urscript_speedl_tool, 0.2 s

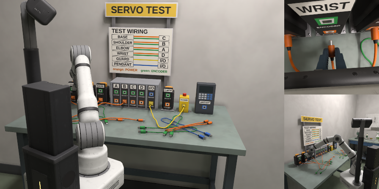R -397 497 1613, 7 91 41, 98 0 -18, 14. Base. Camera 557, 1 27 96, 100 -2 0

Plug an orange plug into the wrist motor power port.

speedl(in_tool([0.025, 0.002, 0.007, 0.00, 0.00, 0.00]), a=5)
rq_move(255)
set_base([0.000, 0.000, 0.00])
